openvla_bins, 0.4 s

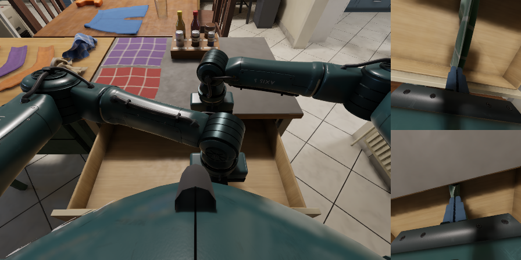R 47 -13 560, 4 59 81, 100 -2 -3, 2. L 48 135 446, 3 59 80, 100 -2 -3, 2. Base. Head 0 52. Camera 1176, 0 -62 -79

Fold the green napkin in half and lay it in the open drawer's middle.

114 135 140 132 137 120 7 113 136 139 133 137 121 7 128 128 128 128 128
